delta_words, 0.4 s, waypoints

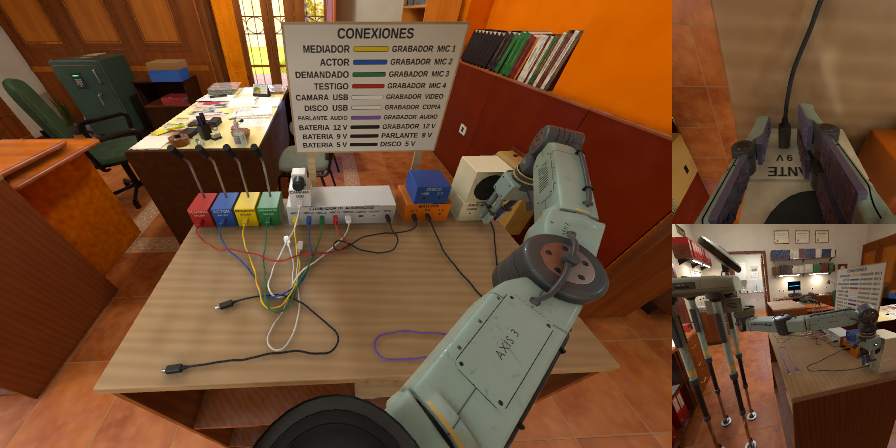R 466 455 559, -3 98 22, -100 -2 -6, 26. Base. Head 0 41. Camera 505, 0 66 75, 100 0 0

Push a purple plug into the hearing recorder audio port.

R left 2 up 27 near 27 cw 2
